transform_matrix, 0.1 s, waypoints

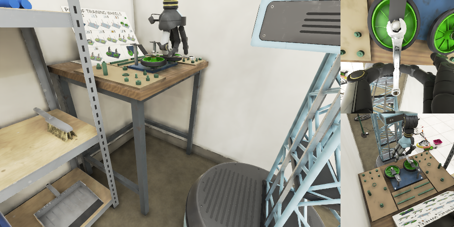R 511 -99 885, 0 -12 -99, 1 -99 12, 10, tips 0 -19 158, 30 94 176, 0 14 161, -30 95 176. Base. Camera 149 585 1012, 40 -78 -49, -88 -48 3
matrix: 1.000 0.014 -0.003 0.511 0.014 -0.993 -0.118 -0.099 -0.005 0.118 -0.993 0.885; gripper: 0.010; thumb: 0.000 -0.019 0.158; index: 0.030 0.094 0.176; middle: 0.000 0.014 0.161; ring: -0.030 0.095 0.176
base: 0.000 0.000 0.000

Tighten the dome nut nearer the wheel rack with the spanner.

matrix: 0.997 -0.080 -0.014 0.511 -0.081 -0.990 -0.117 -0.089 -0.005 0.118 -0.993 0.886; gripper: 0.000; thumb: 0.000 -0.012 0.155; index: 0.030 0.095 0.176; middle: 0.000 0.001 0.152
base: 0.000 0.000 -0.001
